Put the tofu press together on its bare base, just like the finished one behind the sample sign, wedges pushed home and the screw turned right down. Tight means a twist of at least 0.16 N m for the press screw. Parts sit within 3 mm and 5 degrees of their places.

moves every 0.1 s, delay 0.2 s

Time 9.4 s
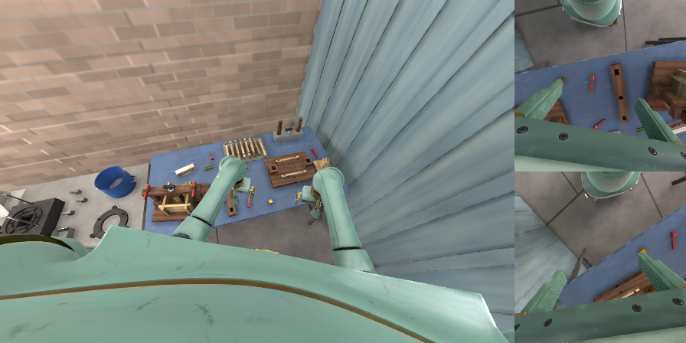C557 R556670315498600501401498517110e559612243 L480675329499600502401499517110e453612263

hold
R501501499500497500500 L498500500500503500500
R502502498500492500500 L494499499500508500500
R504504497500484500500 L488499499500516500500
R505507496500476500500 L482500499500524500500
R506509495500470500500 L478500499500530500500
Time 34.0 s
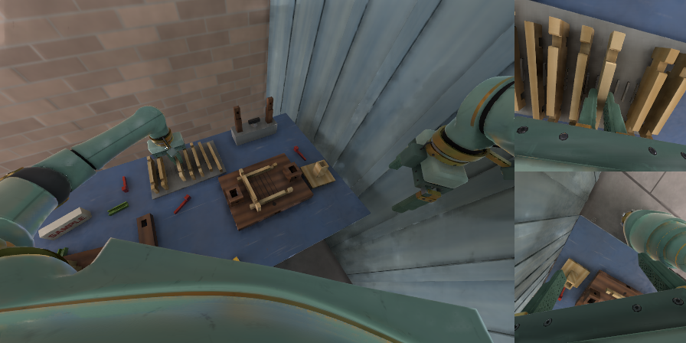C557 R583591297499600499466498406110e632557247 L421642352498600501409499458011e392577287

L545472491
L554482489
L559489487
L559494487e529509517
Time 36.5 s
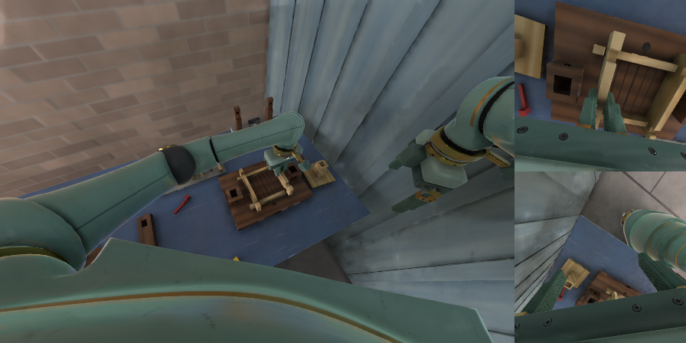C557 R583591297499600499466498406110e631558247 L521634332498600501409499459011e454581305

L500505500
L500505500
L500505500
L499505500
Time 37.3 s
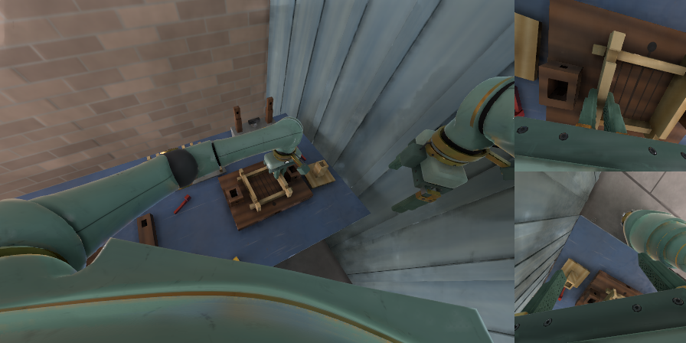C557 R583591297499600499466498406110e631558247 L520639332498600501409498458011e455582304

L500505500
L499504500
hold
L499502500
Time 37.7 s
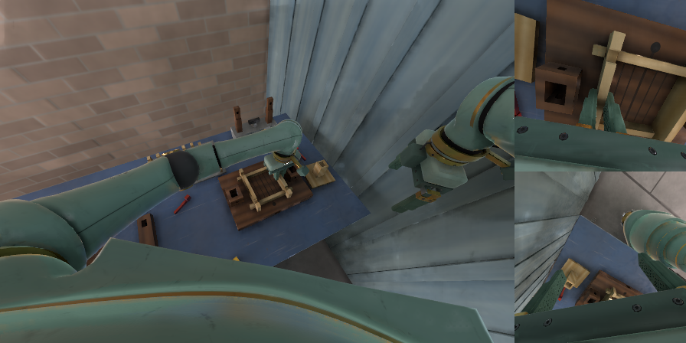C557 R583591297499600499466498406110e631558247 L521641333498600501409498458011e455583303

hold
L500500500
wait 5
L499500500500500500514
L499500500500500500512
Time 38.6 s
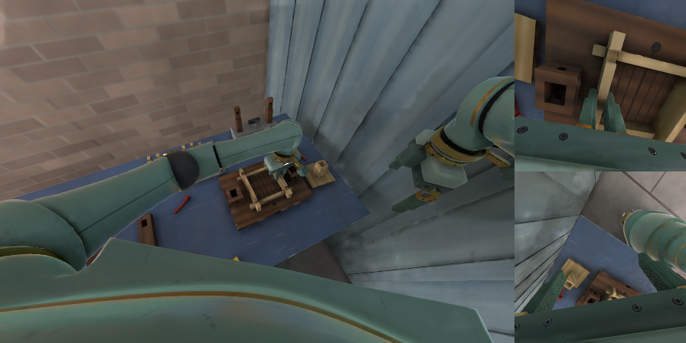C557 R583591297499600499466498406110e631558247 L521641333498600501409498458011e456583303

hold
hold
L500495500
L500486500
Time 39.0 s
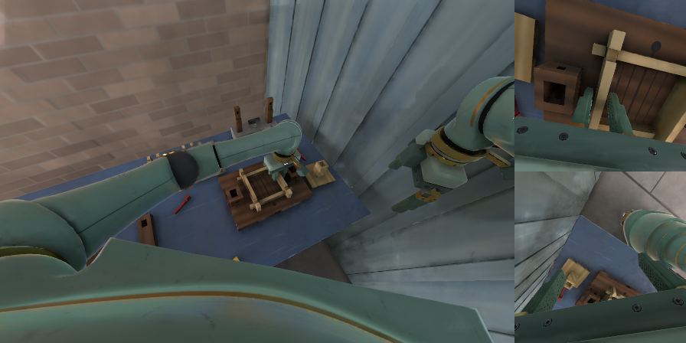C557 R583591297499600499466498406110e631558247 L520641333498600501409498458023e455583303

L498479500
L494476500
L485479501
L470488502
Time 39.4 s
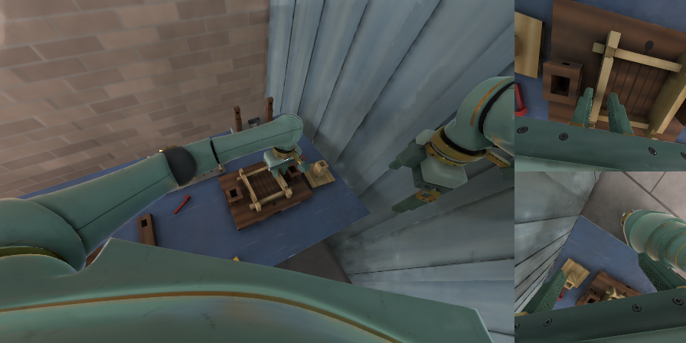C557 R583591297499600499466498406110e631558247 L520635333498600501409499458023e454581305

L456495503
L446500503
L441502503
L440503503e449502489
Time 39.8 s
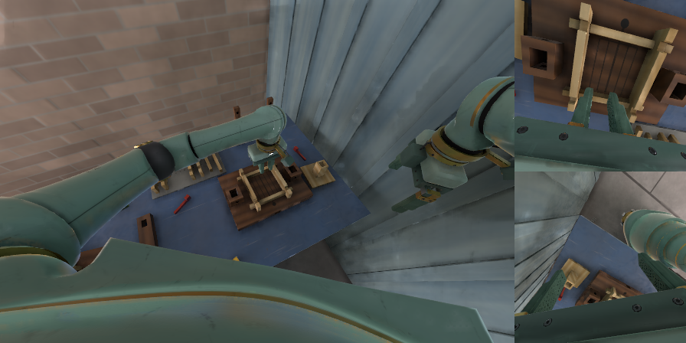C557 R583591297498600499466498406110e631558247 L505630334498600502409499458023e442580307

L440503504e451501485
L440503503e452497483
L439503503e453494481
L440503503e457493480
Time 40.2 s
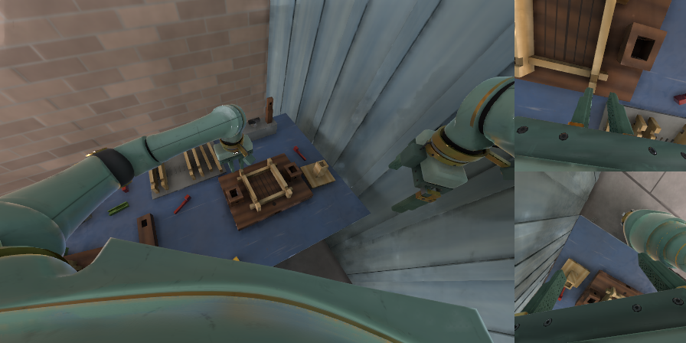C557 R583591297498600499466498406110e631558247 L479631336498600502409499458023e419580302

L442503503e460492479
L441503504e463489478
L440503504e465487476
L440503503
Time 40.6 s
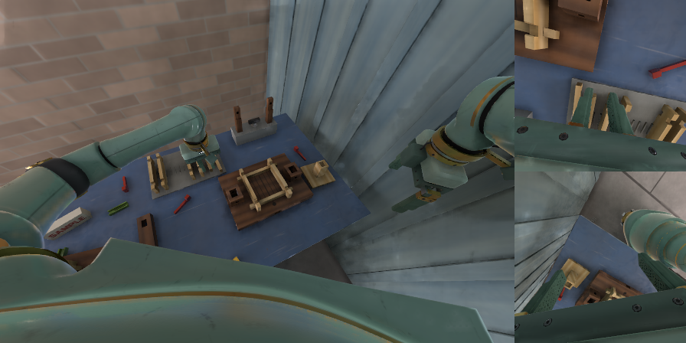C557 R583591297499600499466498406110e631558247 L453632337498600501409499458023e399577293

L441502502
L441501503
L442501503
L443502503
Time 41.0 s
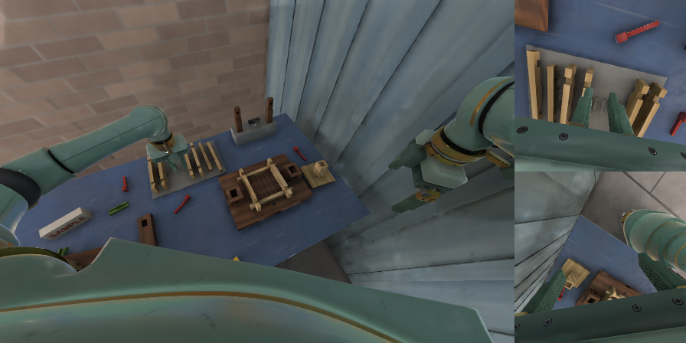C557 R583591297499600499466498406110e631558247 L426634339498600501409499458023e385571283

L447502503500500500500
L457503503
L469506502
L482510501
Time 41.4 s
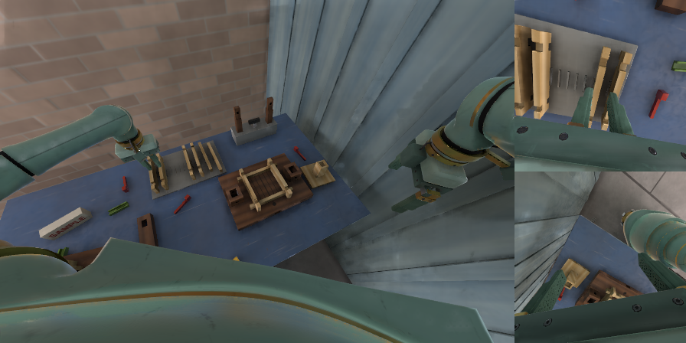C557 R583591297499600499466498406110e632558247 L402635340498600501409499458023e376564276

L493511500
hold
L500501500
hold
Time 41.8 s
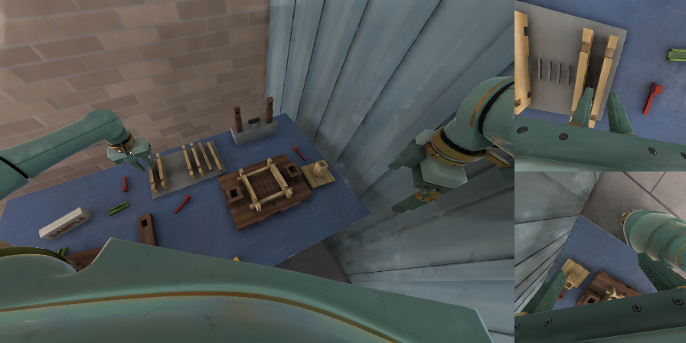C557 R583591297499600499466498406110e631558247 L395639341498600501409499458023e376564274

hold
L500509500
L500518500
L500521500
L500520500
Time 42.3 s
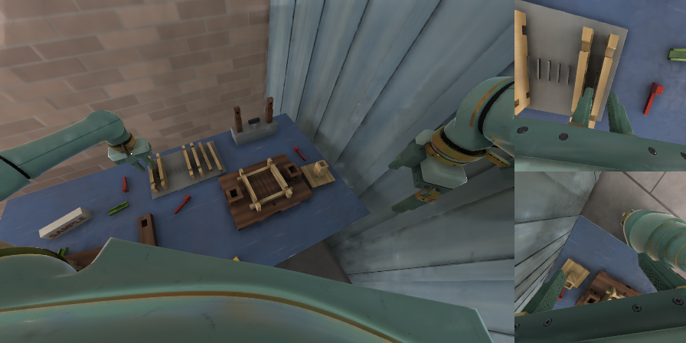C557 R583591297499600499466498406110e631558247 L395642341498600501409499458023e377566275

L500512500
L499504500501500500477
hold
L500500499500500500500
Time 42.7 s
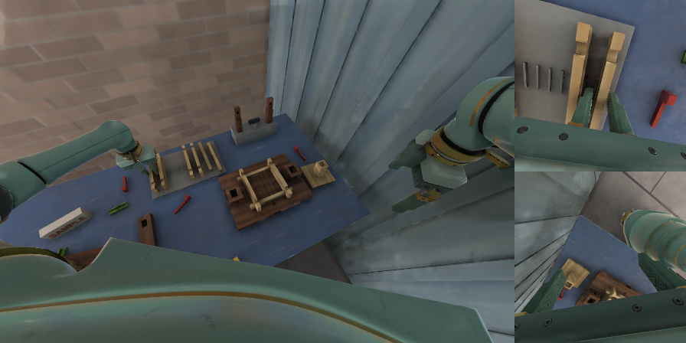C557 R583591297499600499466498406110e631558247 L395649341498600501409499458023e379569275

hold
L500498500
L501490500
L502480500500502500500
L506467498500508500500
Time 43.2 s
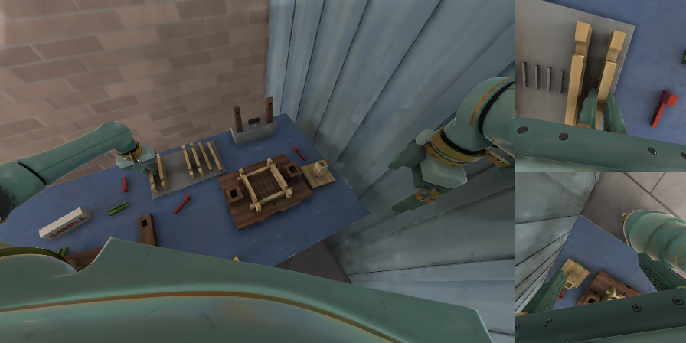C557 R583591297499600499466498406110e631558247 L395649341498600501409499458011e378569275

L513459497500515500500
L521464494499523500500
L527475493499531500500
L531485492499536500500
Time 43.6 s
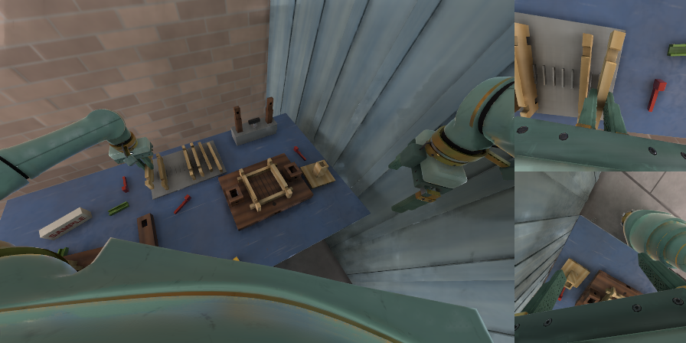C557 R583591297499600499466498406110e631558247 L398635340498600502405499469011e375563274

L533492492499537499500
L533496492500538499500
L534498492500539500500
L534499492500538500500
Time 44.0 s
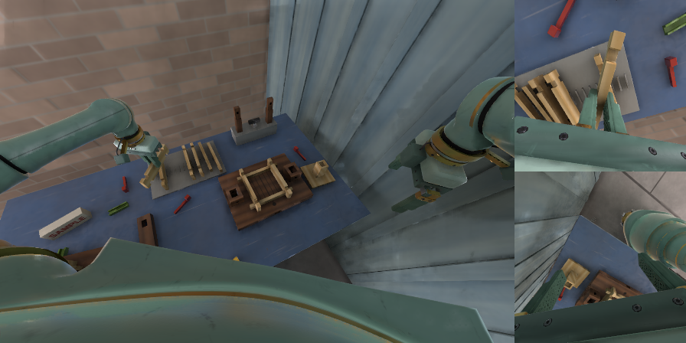C557 R583591297499600499466498406110e631558247 L411628338499600502402499521011e376562276

L534499493500537500500e512515508
L533499492500537500500
L533499491500538500500
L533498492500538500500
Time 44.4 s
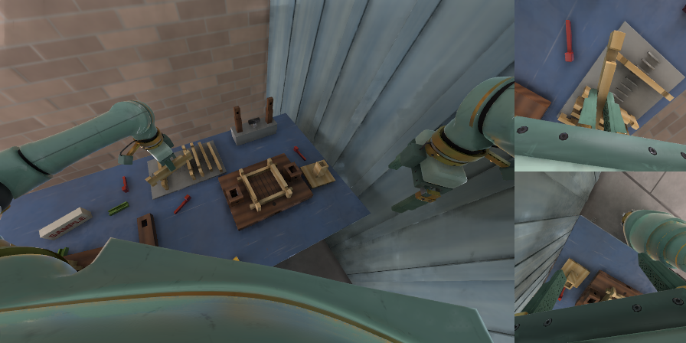C557 R583592297499600499466498406110e631558247 L426627335500600502430499572011e380567279

L533498492499537500500
L534498491499537499500
L534498491500538499500
L533498492500538500500e520514511
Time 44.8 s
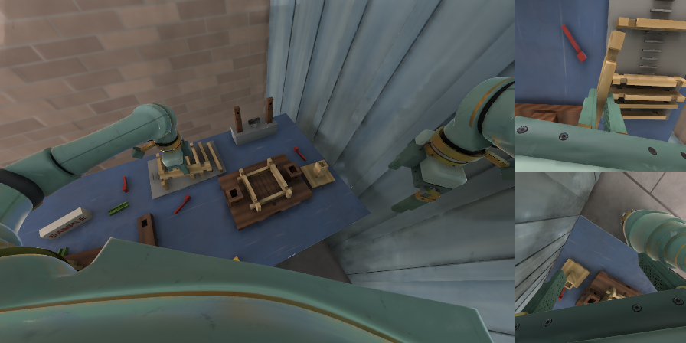C557 R583592297499600499466498406110e631558247 L441627331501600501482499598011e386573284

L532498492500537500500e522514511
L533499492500538500500
L533499492500538500500
L533498491500538499500
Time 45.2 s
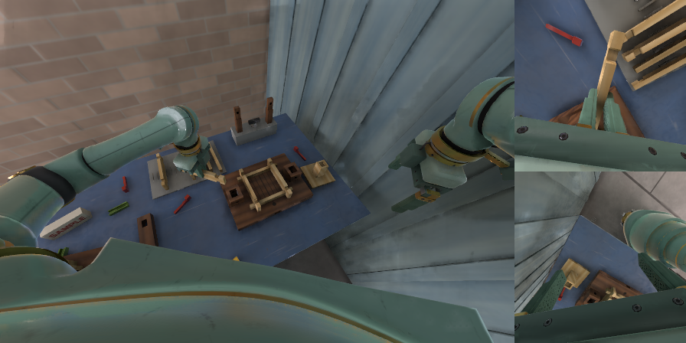C557 R583592297499600499466498406110e631558247 L456626328502600500539499592011e395578289

L533498491500537499500
L534499491501537500500e528512509
L534498492501538500500e530512508
L534498492500538499500e530509507
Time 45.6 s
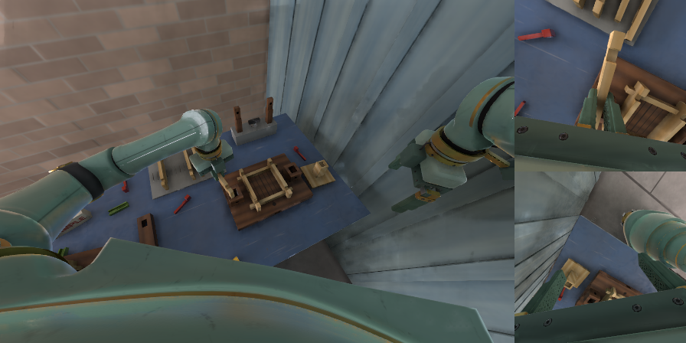C557 R583592297499600499466498406110e631558247 L471626324502600498584499554011e406582295

L533499492500538499500e530508506
L532499492500537500500e531508505
L533498492500538500500e532507504
L533498492500538499500e529500507
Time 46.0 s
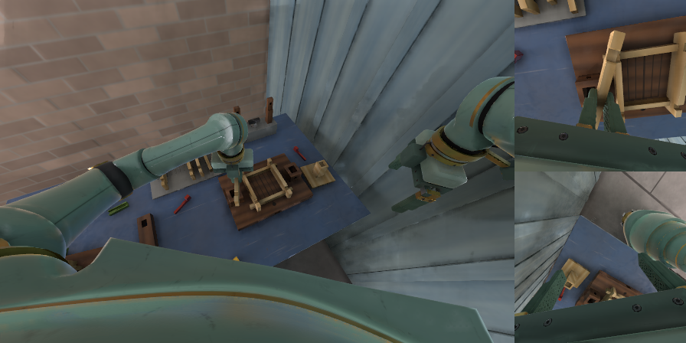C557 R583591297499600499466498406110e631558247 L487625320501600498600499498011e419586298

L533498491500538499500e528498507
L532498491501537499500
L531499491501536499500e527498504
L526500492500531500500
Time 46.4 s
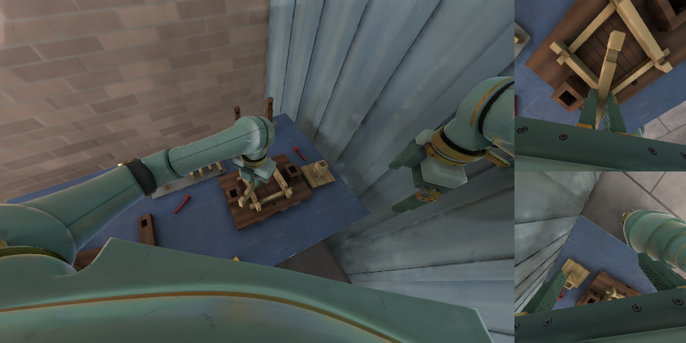C557 R583591297499600499466498406110e631558247 L501625316500600497582499443011e433587301

L520502495500523500500
L512508497500514499500
L505512498500507499500
L501509499
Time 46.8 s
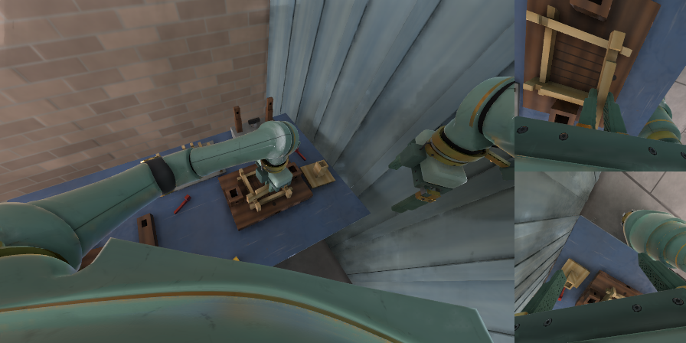C557 R583591297499600499466498406110e631558247 L513625313498600498548499412011e443587301

hold
hold
hold
L500501500
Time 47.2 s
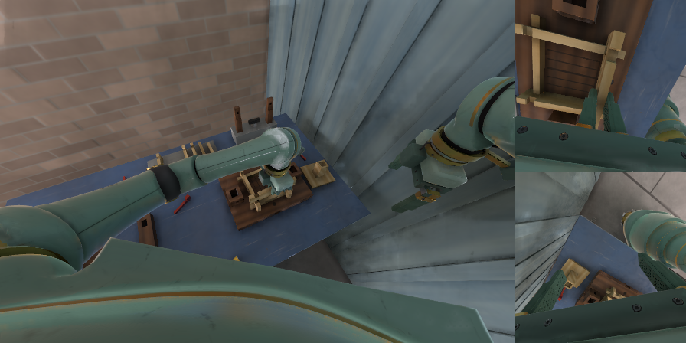C557 R583591297499600499466498406110e631558247 L514629313499600498542499409011e445590299

L500503500500501501500
L500504499
L500504499501500500500
L500505499
L500505500
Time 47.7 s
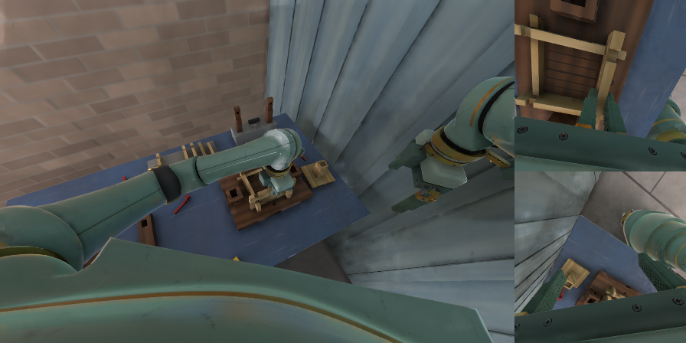C557 R583591297499600499466498406110e631558247 L514630312498600498542499409011e445591298

L500505500
L500505499
L500505499
L500505499
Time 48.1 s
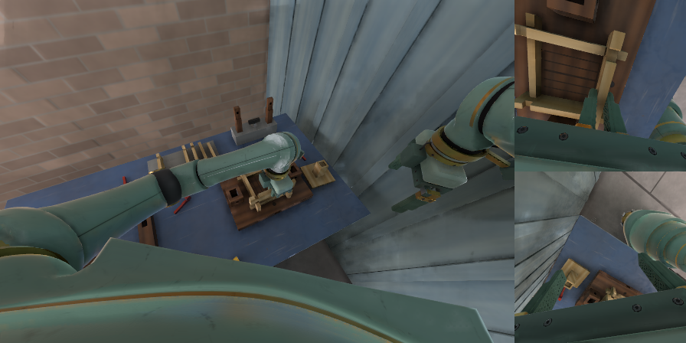C557 R583591297499600499466498406110e631558247 L514633313498600499542499409011e445592297

L500505500
L500505500
L500504500
L499503500
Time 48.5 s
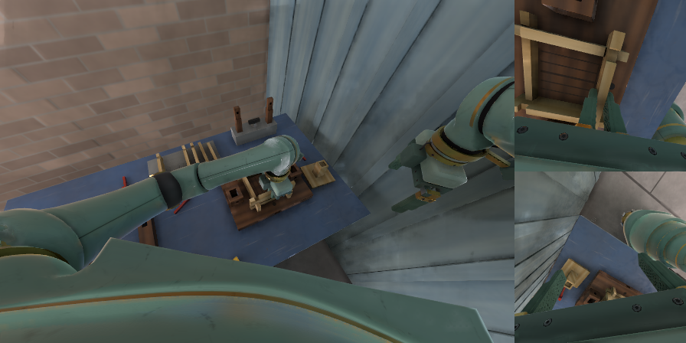C557 R583591297499600499466498406110e631558247 L514635312498600499542500409011e445593295

hold
hold
L500501499500500500514
L500501499500500500512
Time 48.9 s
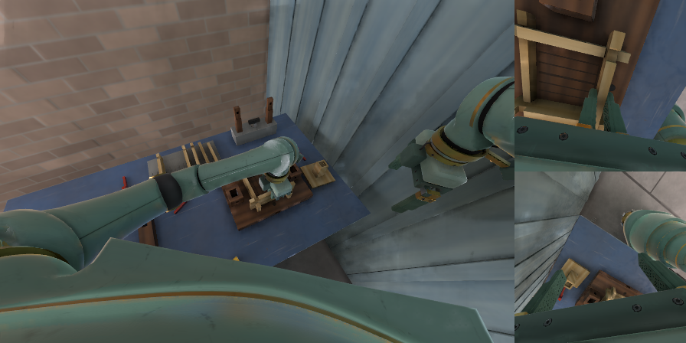C557 R583591297499600499466498406110e631558247 L514636313498600499542499409011e445594295

hold
hold
L499499500
L499491501
L499481502500498500500e500492508
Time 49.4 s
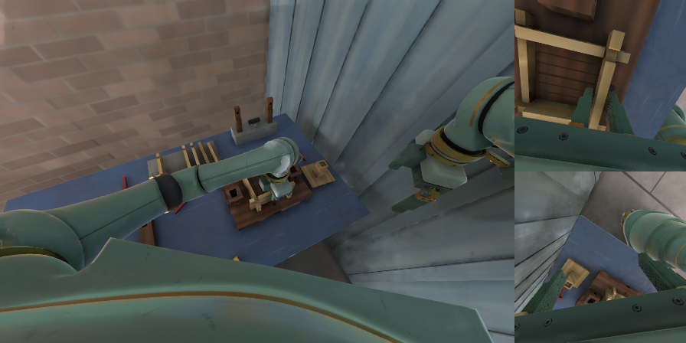C557 R583591297499600499466498406110e631558247 L515637312498600499542499409023e445594295

L495476503500492500500e496488512
L490476505500484500500e490485515
L484484508500475500500e485487513
L480493510500468500500e481490508
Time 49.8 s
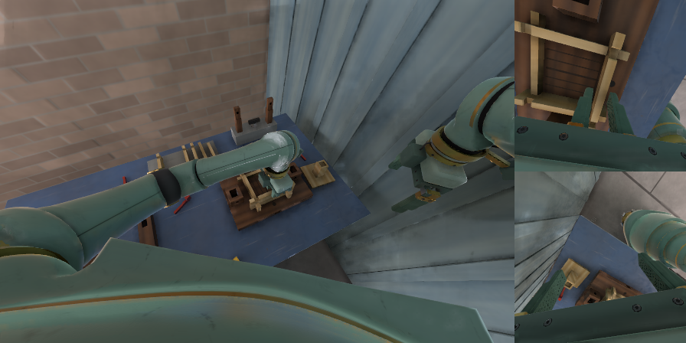C557 R583592297499600499466498406110e631558247 L513630313499600499547499412023e444591298

L477499511500465500500e479493505
L476501512500464500500e478495502
L476502512500462500500e478495501
L476503511500462500500e478495500
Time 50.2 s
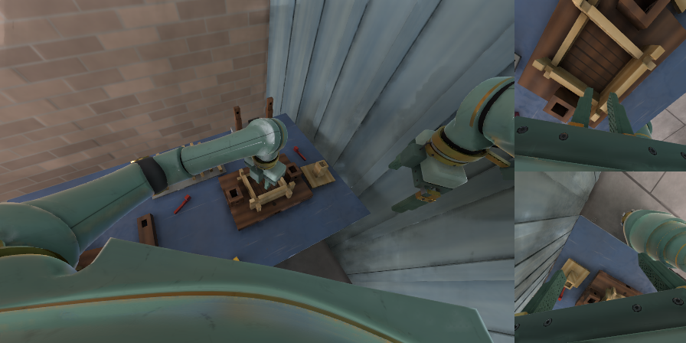C557 R583591297499600499466498406110e631558247 L505626318500600499581500441023e436586302

L475503512500462500500e478496499
L476502512500463500500e480496498
L477502511500463500500
L476503511500462500500
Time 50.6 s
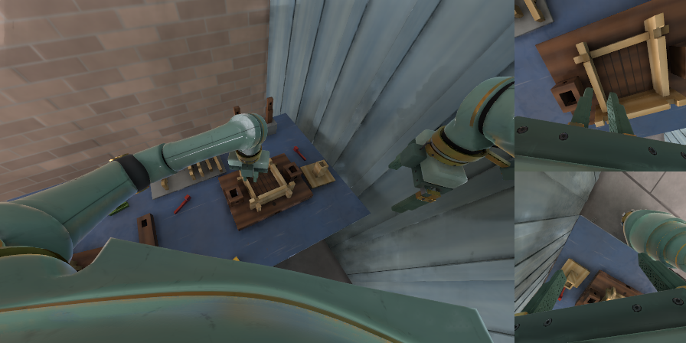C557 R583591297499600499466498406110e631558247 L495627324501600499600499496023e426584302

L476503512500463500500
L476503512500463500500
L476503512500462500500e483497495
L476502512500463500500e484498494
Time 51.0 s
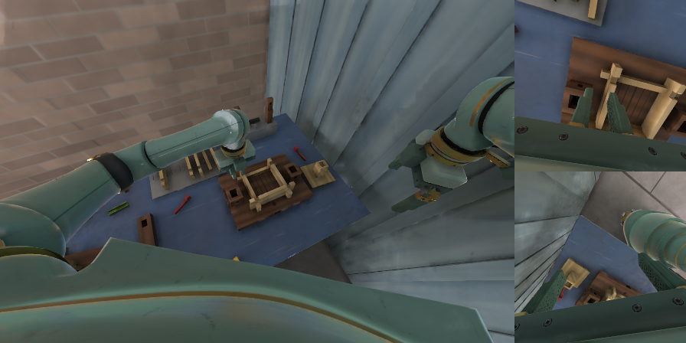C557 R583591297499600499466498406110e631558247 L484628329502600499586499551023e417582301

L476503511500463500500
L476503511500463500500
L476503512500462500500
L476502512500463500500
